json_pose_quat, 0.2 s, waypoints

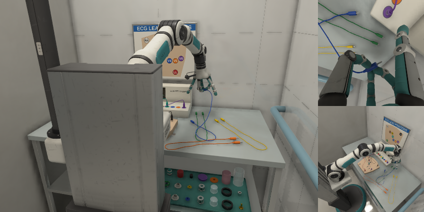R 766 -207 166, 7 -15 -99, 92 -37 12, 9, tips 0 -13 131, 95 -31 143, 7 11 131, -7 10 131, -89 -29 145. Base. Camera -580 -251 570, 91 23 -35, 23 -97 -3
{"arm": {"position": [0.766, -0.207, 0.166], "rotation": [0.082, 0.828, 0.555, -0.010], "gripper": 0.009, "thumb": [0.000, -0.013, 0.131], "index": [0.095, -0.031, 0.143], "middle": [0.007, 0.011, 0.131], "ring": [-0.007, 0.010, 0.131], "little": [-0.089, -0.029, 0.145]}, "base": [0.000, 0.000, 0.000]}

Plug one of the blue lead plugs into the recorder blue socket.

{"arm": {"position": [0.815, -0.196, 0.166], "rotation": [0.190, 0.751, 0.633, -0.007], "gripper": 0.000, "thumb": [0.000, -0.003, 0.123], "index": [0.099, -0.032, 0.139], "middle": [0.001, 0.002, 0.124], "ring": [-0.002, 0.002, 0.124]}}
